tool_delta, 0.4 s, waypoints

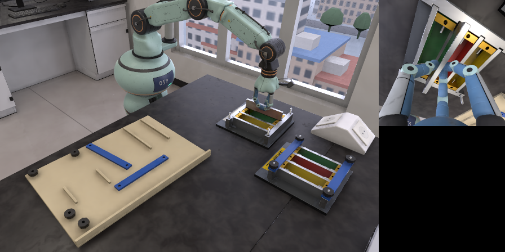R 311 642 1044, 3 100 4, -68 5 -73, 4, tips 0 -15 146, 7 5 144, -3 5 145. Base. Camera 733, 0 58 82, 100 0 0

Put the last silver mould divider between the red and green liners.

R500499505500500500511t500523487i479487483m523483479 B500500500
